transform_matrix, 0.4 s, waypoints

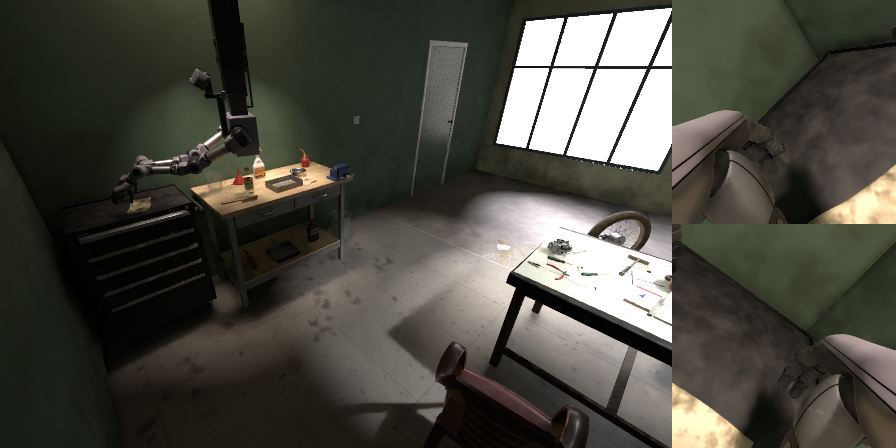R 775 -97 288, 15 -2 -99, 99 7 15, 60, tips 15 9 124, 24 84 125, 5 84 125, -11 40 66, -27 37 59. L 776 105 291, 13 1 -99, -99 3 -13, 60, tips 15 -9 124, 24 -84 126, 5 -84 125, -11 -40 66, -27 -38 59. Base. Camera 317 2194 1037, -38 -80 -47, -90 43 0
right matrix: -0.064 0.987 0.150 0.775 0.997 0.068 -0.022 -0.097 -0.032 0.149 -0.988 0.288; gripper: 0.060; thumb: 0.015 0.009 0.124; index: 0.024 0.084 0.125; middle: 0.005 0.084 0.125; ring: -0.011 0.040 0.066; little: -0.027 0.037 0.059
left matrix: -0.033 -0.990 0.135 0.776 -0.999 0.034 0.005 0.105 -0.010 -0.134 -0.991 0.291; gripper: 0.060; thumb: 0.015 -0.009 0.124; index: 0.024 -0.084 0.126; middle: 0.005 -0.084 0.125; ring: -0.011 -0.040 0.066; little: -0.027 -0.038 0.059
base: 0.000 0.000 0.000

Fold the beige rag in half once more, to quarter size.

right matrix: -0.413 0.909 -0.043 0.731 0.905 0.405 -0.131 -0.104 -0.101 -0.093 -0.990 0.279; gripper: 0.061; index: 0.024 0.083 0.125; ring: -0.012 0.040 0.066; little: -0.027 0.038 0.058
left matrix: -0.232 -0.972 0.018 0.742 -0.972 0.233 0.015 0.111 -0.019 -0.014 -1.000 0.293; gripper: 0.061; index: 0.024 -0.085 0.126; ring: -0.012 -0.040 0.066
